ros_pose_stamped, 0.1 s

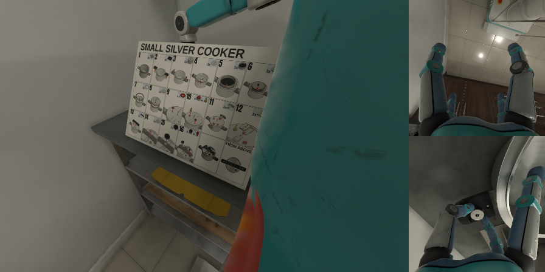R 496 -598 96, 0 -1 -100, -38 93 -1, 20, tips 0 -16 124, 95 0 110, 0 18 124, -96 0 108. L 300 298 167, 0 0 -100, -50 -87 0, 126, tips 0 73 123, 73 0 123, 0 -73 123, -73 0 123. Base. Head -60 38. Camera 119 -75 292, 39 -68 -62, -87 -50 0
right_pose: {position: {x: 0.4960, y: -0.5984, z: 0.0957}, orientation: {x: 0.192, y: -0.981, z: 0.003, w: 0.000}}
right_gripper: {position: 0.0201}
right_thumb: {thumb_x: 0.0000, thumb_y: -0.0160, thumb_z: 0.1239}
right_index: {index_x: 0.0948, index_y: 0.0000, index_z: 0.1099}
right_middle: {middle_x: 0.0000, middle_y: 0.0175, middle_z: 0.1240}
right_ring: {ring_x: -0.0962, ring_y: 0.0000, ring_z: 0.1085}
left_pose: {position: {x: 0.2997, y: 0.2976, z: 0.1674}, orientation: {x: -0.966, y: 0.258, z: 0.000, w: 0.001}}
left_gripper: {position: 0.1261}
left_thumb: {thumb_x: 0.0000, thumb_y: 0.0727, thumb_z: 0.1231}
left_index: {index_x: 0.0728, index_y: 0.0000, index_z: 0.1231}
left_middle: {middle_x: 0.0000, middle_y: -0.0728, middle_z: 0.1231}
left_ring: {ring_x: -0.0728, ring_y: 0.0000, ring_z: 0.1231}
base: {forward: 0.0000, left: 0.0000, turn_left: 0.000}
head: {pan: -1.046, tilt: 0.663}

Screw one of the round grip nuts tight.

right_pose: {position: {x: 0.4959, y: -0.5982, z: 0.0949}, orientation: {x: 0.039, y: -0.999, z: 0.002, w: 0.000}}
right_gripper: {position: 0.0022}
right_thumb: {thumb_x: 0.0000, thumb_y: -0.0029, thumb_z: 0.1163}
right_index: {index_x: 0.0912, index_y: 0.0000, index_z: 0.1125}
right_middle: {middle_x: 0.0000, middle_y: -0.0033, middle_z: 0.1119}
right_ring: {ring_x: -0.0912, ring_y: 0.0000, ring_z: 0.1125}
left_pose: {position: {x: 0.2995, y: 0.2975, z: 0.1674}, orientation: {x: -0.966, y: 0.258, z: 0.000, w: 0.001}}
head: {pan: -1.044, tilt: 0.663}
